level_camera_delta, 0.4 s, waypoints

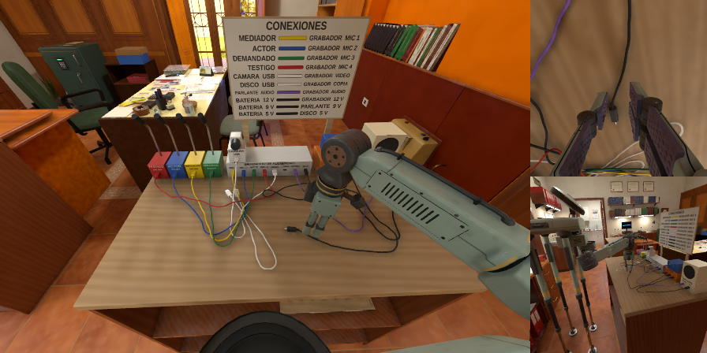R 130 444 306, -9 100 1, -26 -1 -97, 26. Base. Head 0 41. Camera 504, 0 66 75, 100 0 0

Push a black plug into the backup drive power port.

R470496516502485508500 B500500500
